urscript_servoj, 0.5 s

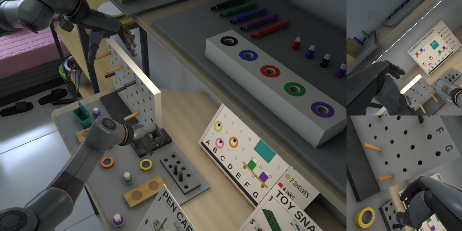R joints 72 60 -89 102 26 -46 57, 690 -141 119, 33 -25 -91, 86 48 18, 27, tips 17 25 123, 26 69 124, 6 68 124, -13 40 67. L joints 97 32 -53 84 63 -99 65, 630 -37 432, 0 0 -100, -100 0 0, 96, tips 17 13 122, 29 -106 123, 6 -107 125, -18 -107 121. Torso joints 731. Camera 476 -727 921, 30 62 -73, 90 -44 0
servoj([1.2522, 1.0403, -1.5469, 1.7723, 0.4467, -0.8002, 0.9960]) # right
rq_move(184) # right
set_thumb([0.017, 0.025, 0.123]) # right
set_index([0.026, 0.069, 0.124]) # right
set_middle([0.006, 0.068, 0.124]) # right
set_ring([-0.013, 0.040, 0.067]) # right
servoj([1.6896, 0.5577, -0.9331, 1.4606, 1.0973, -1.7298, 1.1368]) # left
rq_move(0) # left
set_thumb([0.017, 0.013, 0.122]) # left
set_index([0.029, -0.106, 0.123]) # left
set_middle([0.006, -0.107, 0.125]) # left
set_ring([-0.018, -0.107, 0.121]) # left
set_torso([0.731])

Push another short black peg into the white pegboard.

servoj([1.2795, 1.0083, -1.5087, 1.5534, 0.8662, -0.7524, 0.9362]) # right
set_index([0.025, 0.069, 0.124]) # right
servoj([1.6909, 0.5576, -0.9327, 1.4589, 1.0980, -1.7301, 1.1354]) # left
